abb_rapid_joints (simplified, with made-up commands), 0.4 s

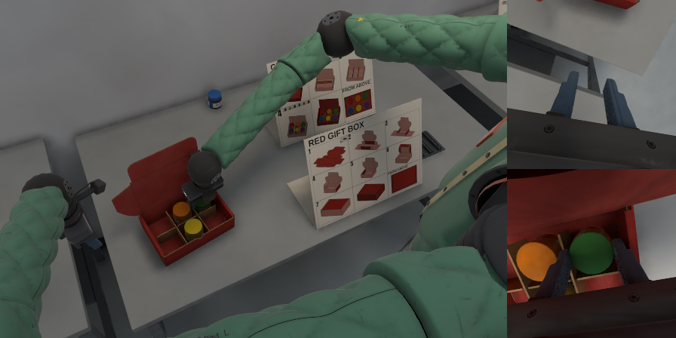R joints 69 13 -108 87 -124 70 -75, 716 114 63, 20 -6 -98, -31 -95 0, 52. L joints 89 57 -116 93 96 -61 -76, 774 423 217, -4 -13 -99, -95 31 0, 32. Torso joints 927. Base. Camera 227 562 1076, 34 -50 -80, -80 -60 4
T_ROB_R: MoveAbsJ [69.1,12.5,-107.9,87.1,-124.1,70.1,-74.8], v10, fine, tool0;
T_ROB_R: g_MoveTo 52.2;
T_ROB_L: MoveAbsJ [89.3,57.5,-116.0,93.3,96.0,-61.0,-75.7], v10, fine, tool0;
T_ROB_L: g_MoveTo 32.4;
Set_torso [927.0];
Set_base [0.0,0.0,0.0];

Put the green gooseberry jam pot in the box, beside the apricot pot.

T_ROB_R: MoveAbsJ [69.1,12.6,-107.9,87.2,-124.0,70.2,-74.9], v10, fine, tool0;
T_ROB_R: g_MoveTo 67.2;
